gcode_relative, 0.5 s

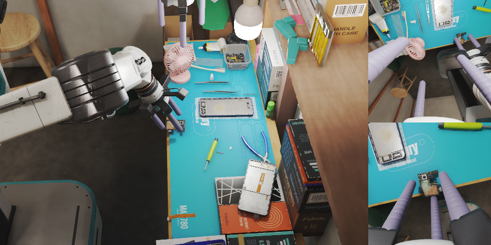R 556 107 31, 41 0 -91, 47 -86 21, 58. L 593 268 246, 0 0 -100, 0 -100 0, 116. Camera 566 -740 980, 2 66 -75, 100 -4 -1

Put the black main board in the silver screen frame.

T1 G91 G1 X21.0 Y-6.7 Z14.0 A0.0 B0.0 C0.0 S52.1
T2 G91 G1 X-0.5 Y0.1 Z0.2
